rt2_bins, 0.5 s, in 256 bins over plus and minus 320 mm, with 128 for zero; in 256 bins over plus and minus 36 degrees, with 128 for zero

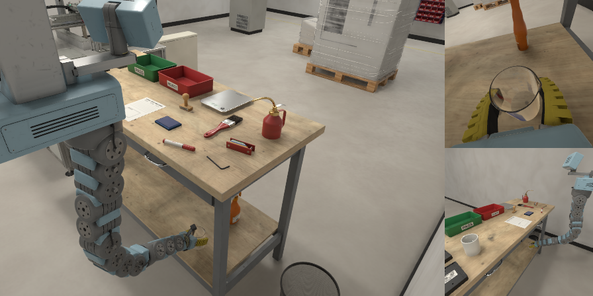R 533 49 318, 83 13 -54, 16 -99 0, 67. Base. Camera -184 -746 1555, 61 57 -55, 69 -72 3

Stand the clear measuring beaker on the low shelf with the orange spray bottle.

0 128 128 123 128 128 128 95 128 128 128
